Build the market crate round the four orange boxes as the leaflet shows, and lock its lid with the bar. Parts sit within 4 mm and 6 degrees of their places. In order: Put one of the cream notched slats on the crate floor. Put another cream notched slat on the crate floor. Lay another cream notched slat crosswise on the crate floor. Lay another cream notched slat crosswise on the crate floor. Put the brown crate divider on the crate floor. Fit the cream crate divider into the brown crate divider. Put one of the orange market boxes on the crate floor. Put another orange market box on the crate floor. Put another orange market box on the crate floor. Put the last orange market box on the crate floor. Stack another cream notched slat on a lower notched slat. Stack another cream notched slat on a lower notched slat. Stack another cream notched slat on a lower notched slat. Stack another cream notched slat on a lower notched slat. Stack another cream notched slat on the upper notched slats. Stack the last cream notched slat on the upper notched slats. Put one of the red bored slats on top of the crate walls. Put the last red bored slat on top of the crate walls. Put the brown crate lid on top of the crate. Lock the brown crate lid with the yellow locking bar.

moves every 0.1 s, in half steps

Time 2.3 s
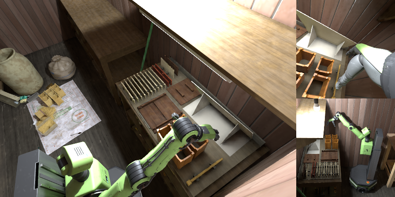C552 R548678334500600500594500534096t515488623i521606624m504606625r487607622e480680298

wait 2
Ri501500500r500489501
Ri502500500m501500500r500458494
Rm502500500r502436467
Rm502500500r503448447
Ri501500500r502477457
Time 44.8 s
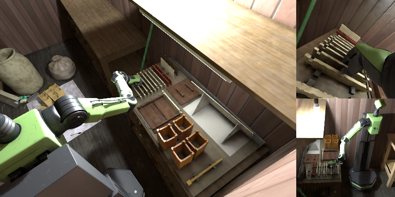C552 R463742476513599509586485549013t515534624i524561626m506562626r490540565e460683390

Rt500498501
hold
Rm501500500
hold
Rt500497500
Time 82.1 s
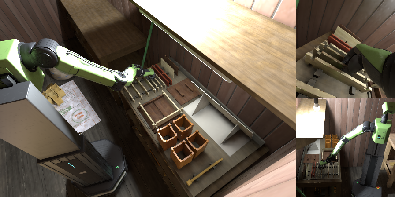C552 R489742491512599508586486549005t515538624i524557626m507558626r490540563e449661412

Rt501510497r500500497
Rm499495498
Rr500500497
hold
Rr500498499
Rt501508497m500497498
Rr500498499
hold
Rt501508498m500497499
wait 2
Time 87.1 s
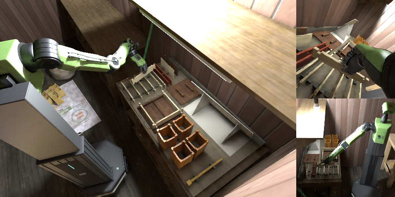C552 R479718486510599487565484426005t514537625i523557626m507558625r490538558e436658442

R505498489 B453501463
B446502457
B446502457
B454502463
B467501475
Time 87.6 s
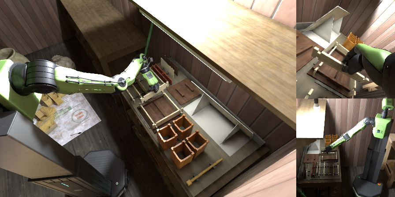C552 R499717438508599487554485417005t514537625i523557626m507558625r490538558e449658405

B484500489
R495500511
hold
hold
hold
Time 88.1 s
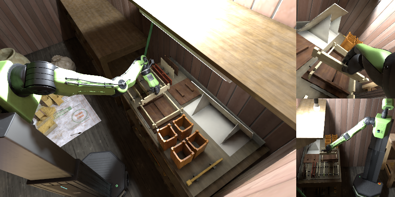C552 R499718437508599486553484417005t514537625i523557626m507558625r490538558e450658399

hold
hold
hold
hold
hold
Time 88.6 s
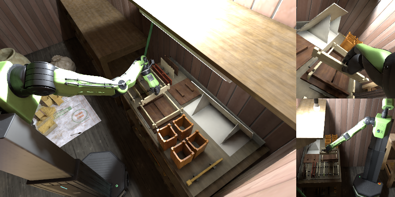C552 R499717437508599486553484417005t514537625i523557626m507558625r490538558e450658399

hold
R487510507502504503500
R477524516504506505500
R472528520505506504500
R476524518505506504500
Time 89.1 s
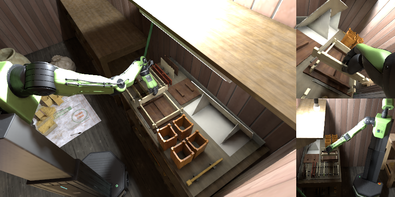C552 R495722439505599489551488415005t514537625i523557626m507558625r490538558e448659402

R481518511502506503500
R486514508502504503500
R492508506
R495506504501502502500
R497506502
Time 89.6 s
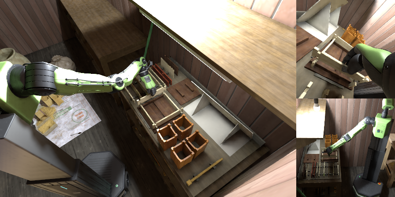C552 R492725441502599490548490413005t514537625i523557626m507558625r490538558e445658405

R498510501
R500512500503500500500
R500514500
R500514500
R499516498501500502500
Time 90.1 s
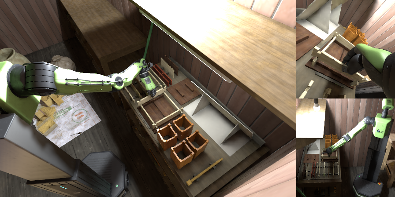C552 R492728441501600492548492413005t514537625i523557626m507558625r490538558e444658407

R500516500
R500516500503500500500
R500518500503500500500
R499518498503500500500
R500512500
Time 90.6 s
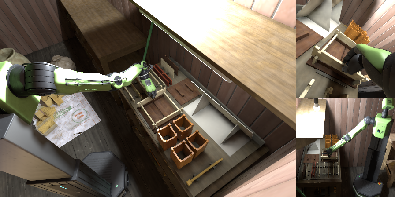C552 R492732441501600494548494412005t514537625i523557625m507558625r490538558e443658408

hold
hold
hold
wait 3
R500488500497500500500
R500474500496500498500
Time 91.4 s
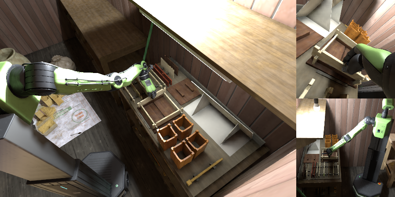C552 R492732441501600493548494413005t514537625i523557625m507558625r490538558e443658408

R501460502496500498500
R498460501496500498500
R497472500
hold
hold
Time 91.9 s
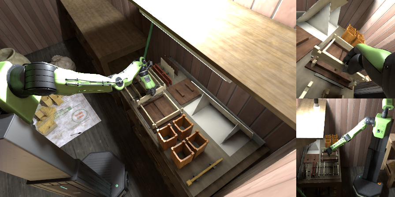C552 R492725441502600490548490413005t514537625i523557625m507558625r490538558e445658406

hold
R500500500500500500500
hold
hold
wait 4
R502486503496500505500
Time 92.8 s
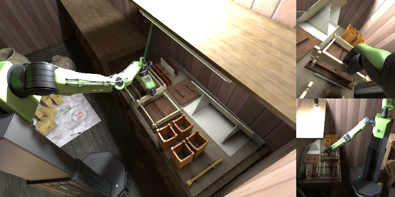C552 R492725441502599490548490413005t514537625i523557625m507558625r490538558e445658406

R506472505494500512500
R510464507494502512500
R510468503495502511500
R506478501497502507500
hold
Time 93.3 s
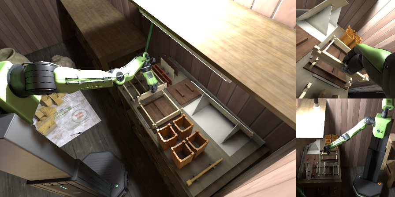C552 R494718442493599486548491413005t514537625i523557625m507558625r490538558e447653411

hold
hold
R499504498500500500500
R499514498e500516500
R500524500e500528500
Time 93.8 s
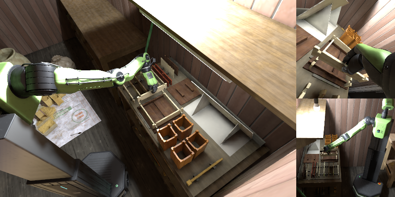C552 R494720442493599486548491413005t514537625i523557625m507558625r490538558e447653411

R500524500e502530499
R501512502
hold
hold
hold
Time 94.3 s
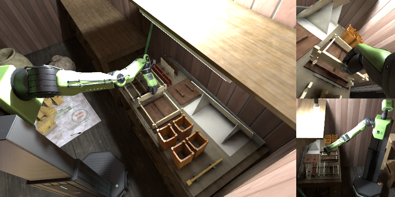C552 R494722442493599486548491413005t514537625i523557625m507558625r490538558e447657411

hold
hold
hold
hold
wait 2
R495508496499500496500
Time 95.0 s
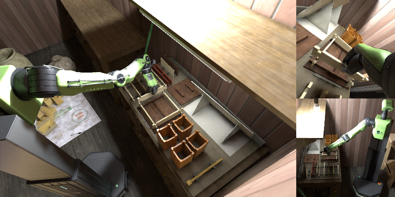C552 R494722442493599486548491413005t514537625i523557625m507558625r490538558e447657411

R490516493500502493500
R490518493500502493500
R495512496501502494500
R497508500
R498510501500500500500
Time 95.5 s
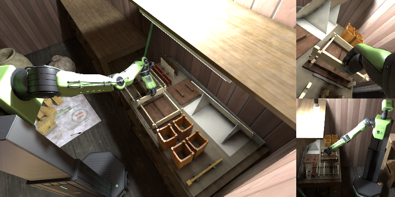C552 R492726441498599487546489412005t514537625i523557625m507558625r490538558e446660408

R500512500501500502500
R500514500
R500514500503500500500
R500516500
R502516499
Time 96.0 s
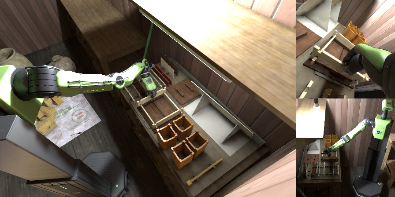C552 R492730441497599488546491412005t514537625i523557625m507558625r490538558e445660410

R500516497501500502500
R500518500501500502500
R500518500503500500500
hold
hold
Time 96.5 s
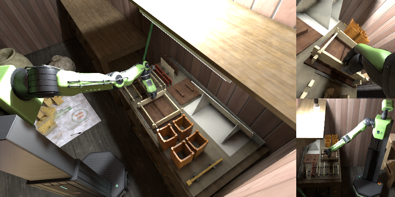C552 R493734440496599490546493412005t514537625i523557625m507558625r490538558e444659411

R500500500
hold
hold
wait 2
Rt501504499i500498499m500498499
R500496500t499500500i500499500m500499500
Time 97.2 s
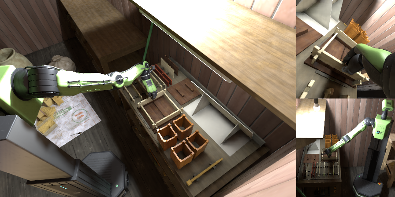C552 R493734440496599490546493412005t514537625i523557625m507558625r490538558e444659411

Rt500498500i500502500m500502500
R500494500498500501500t500497500i500503500m500503500
R498480501497500500500t500497500i500504500m500504500
R498464504494498499500t500497500
R495454511496488501500t501498500m500501500r500501504
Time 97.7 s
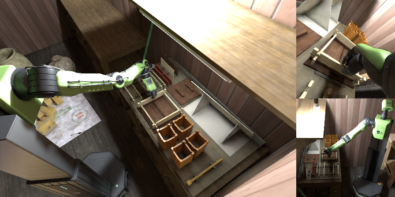C552 R492730441496599488547491412013t514533625i524561626m507562626r490538558e445659410

R491454519498480504500r500501505
R488464528502472506500
R486478535504466509500r500501504
R484486539505464511500r500501503
R484492539507464510500
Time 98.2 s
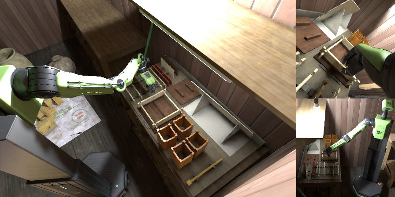C552 R489722448493599488568496426015t515532625i524561626m507562626r490539565e446662405

R484494539507464507500
R484496539507462507500
R482498540509462506500
R483498542509464506500
R482500540508464504500
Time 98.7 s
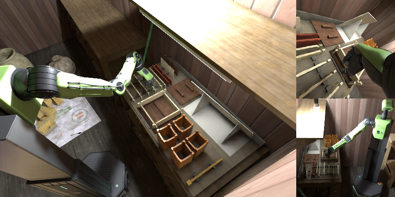C552 R485721458491599493588505453015t515532625i524561626m507562626r490540566e445665403

R482498543508464504500
R481500541508464504500
R481498541508464504500
R479500542508462501500
R480500544508462501500
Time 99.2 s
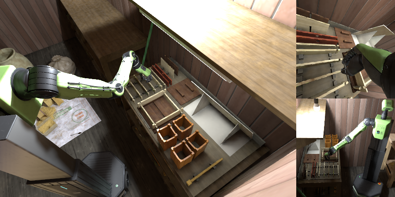C552 R480720469489599496598510484015t515532625i524561626m507562626r490540566e443667402

R479500542507462500500
R477500544507464500500
R476502542507464500500
R476500545506464498500
R476500545508462497500
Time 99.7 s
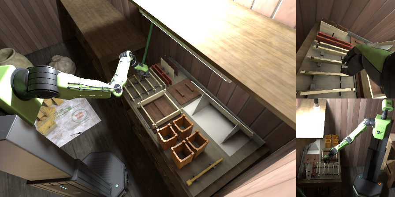C552 R475720480490600498598510518015t515532625i524561626m507562626r490540566e441668403

R476500545508462497500
R475500543506464495500
R475500543506464495500
R473500544505462494500
R473500544504462492500
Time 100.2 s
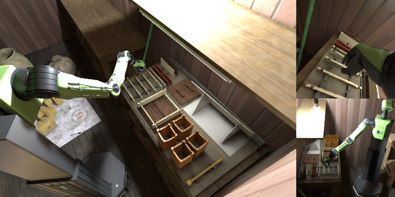C552 R469720491495600501587504550015t515532625i524561626m507562626r490540566e437669405

R472500543506464491500
R472500543506466491500
R472500540504468492500
R475500538503470490500
R480500530503476490500
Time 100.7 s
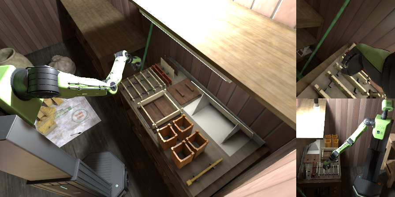C552 R462721502502600503568496574015t515532625i524561626m507562626r490540566e433669409

R484500522503482493500
hold
R497500502
hold
R500500500500500500500
hold
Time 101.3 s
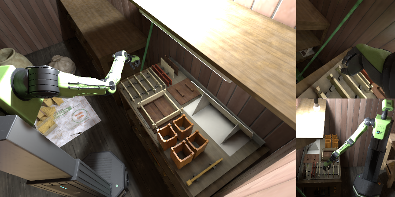C552 R460721505504600505561494579015t515532625i524561626m507562626r490540566e431669410

B506500496
B516500489
B528500480
B539499473
R502506506 B549499466
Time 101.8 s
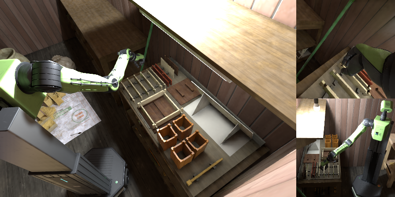C552 R471720509505600505567493574015t515532625i524561626m507562626r490540566e435669416

R504504502 B557498460
B563498454
B567497449
B569497448
R503500500500500500500 B569497448
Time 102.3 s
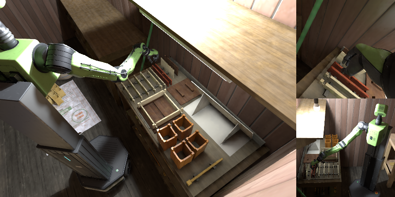C552 R499721521506600503578493562015t515532625i524561626m507562626r490540566e446669434

B568497450
B564497452
R499500498 B557498456
B548498463
B539499471
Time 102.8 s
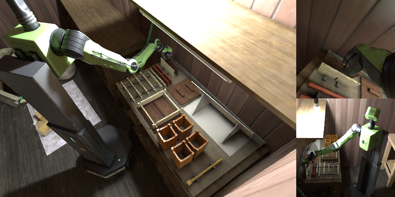C552 R525721526506600502587494549015t515532625i524561626m507562626r490540566e460669449

B528499479
R496496498 B517499488
hold
hold
R498496497
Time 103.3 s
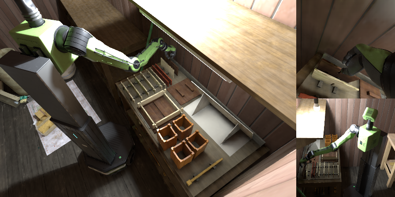C552 R530721528506600502588493546015t515532625i524561626m507562626r490540566e464669453

hold
hold
hold
hold
hold
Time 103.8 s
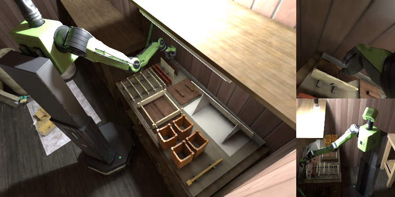C552 R530721527506600502589493546015t515532625i524561626m507562626r490540566e464669453

hold
hold
hold
hold
hold
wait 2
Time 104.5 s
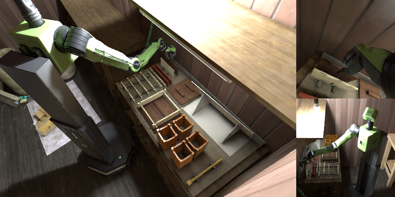C552 R530721527506600502589493546015t515532625i524561626m507562626r490540566e464669453

R500518510502496499500
R500536517502492499500
R501536514502492499500
R500524507
R500520500501500502500
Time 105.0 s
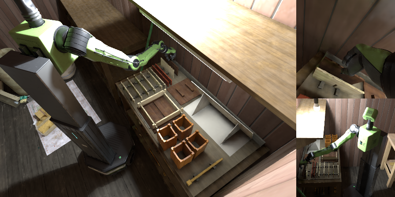C552 R530727529506600504586493550015t515532625i524561626m507562626r490540566e463668456

R499518498
R500518500
R500516500503500500500
hold
R499504498500500500500
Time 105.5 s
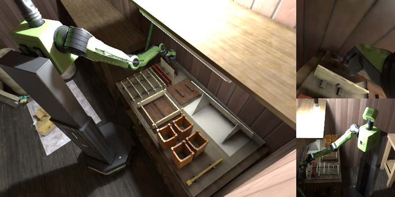C552 R530731529505600505587493549015t515532625i524561626m507562626r490540566e463668457

hold
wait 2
Rt500506500i500494500m500494500
hold
Rt500506500i500494500m500494500
Rt500506499i500493499m500494499
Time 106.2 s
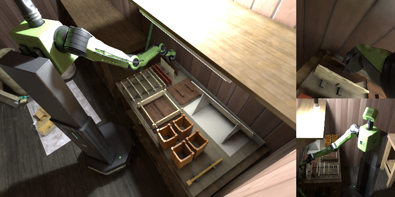C552 R530731529505600505587493550005t515537625i524556626m507557626r490540566e463668457

Rt500502499i500496499m500498499
Rt501507497m499497498
Rt501512496i498496498m499496498r500500497
Rt501513496m499496498
hold
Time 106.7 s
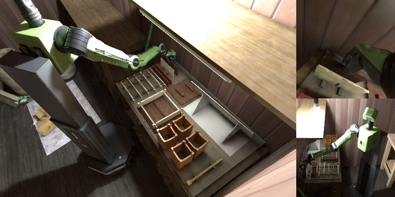C552 R530731529505600505587493550002t515538624i524555626m506555625r490540564e463668457

Rt502511497i499495498m500495498r500499498
Rt502510497
hold
Rr500499498
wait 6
R500482500
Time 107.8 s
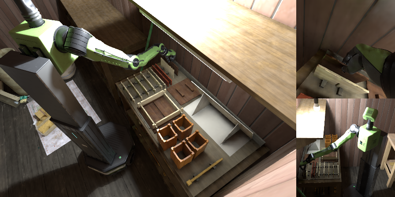C552 R530731529505600505587493550002t515538625i524555626m507555626r490538560e463668457

R500462500499500498500
R498440501499500496500
R494428499499500496500
R486418498503500493500
R475412493507500493500
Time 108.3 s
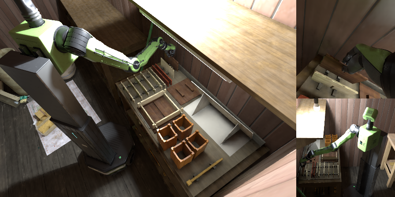C552 R529716529509599505586489549002t515538625i524555626m507555626r490538560e464670452

R456418487507498493500
R438430483504496495500
R423454482500492497500
R415472482500488500500
R421490486500488500500
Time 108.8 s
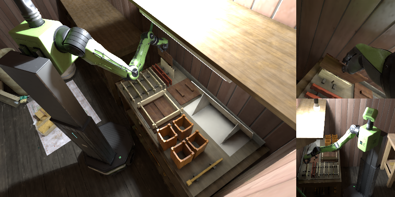C552 R514700525514599509583483553002t515538625i524555626m507555626r490538560e461675440

R436496490503488500500
R462502495
hold
hold
hold
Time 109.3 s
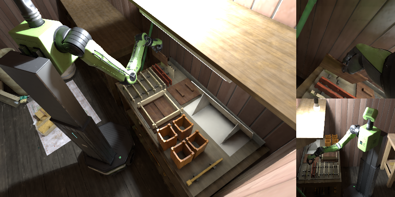C552 R505700523513598511580483557002t515538625i524555626m507555626r490538560e458678436

hold
hold
hold
B497500499
B490500496
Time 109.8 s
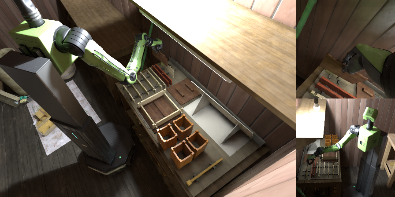C552 R505700524513599511580483557002t515538625i524555626m507555626r490538560e458678436

R499498498 B480500489
B469501479
R497494490 B459502469
B450503465
B443503463
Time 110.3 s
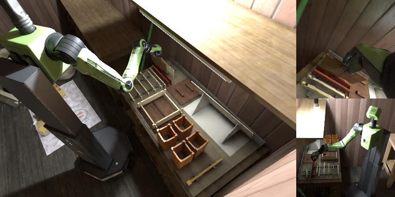C552 R503700502514599510583483554002t515538625i524555626m507555626r490538560e452678416

B437504462
B432504461
B429505461
B428505463
B429505465
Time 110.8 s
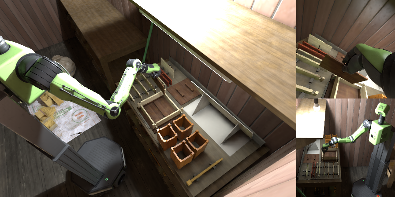C552 R499700452515599509589483542002t515538625i524555626m507555626r490538560e437678374

B431504469
B435504472
B441503475
B448503479
B457503484
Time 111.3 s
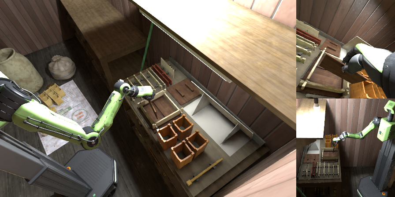C552 R488700408516598507593483533002t515538625i524555626m507555626r490538560e418678337

R502502506 B466502488
B477502494
B488502498
hold
hold
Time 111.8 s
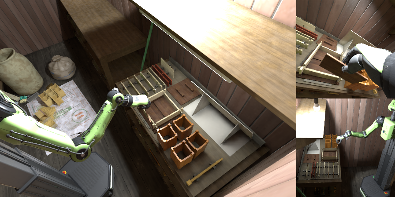C552 R482700395516598507594483530002t515538625i524555626m507555626r490538560e411678326

hold
hold
hold
hold
hold
